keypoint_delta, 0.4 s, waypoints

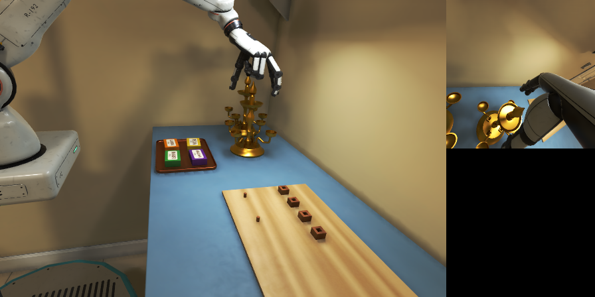R 115 145 907, 1 100 -1, 88 -1 -47, 136, tips 21 -14 175, 34 148 177, 9 149 178, -14 57 93, -30 56 84. Base. Camera 392, 2 39 92, 100 -5 0

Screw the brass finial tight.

R500503500519499459479502545t500521502i500478501m500480500r500500500l501500500 B500500500
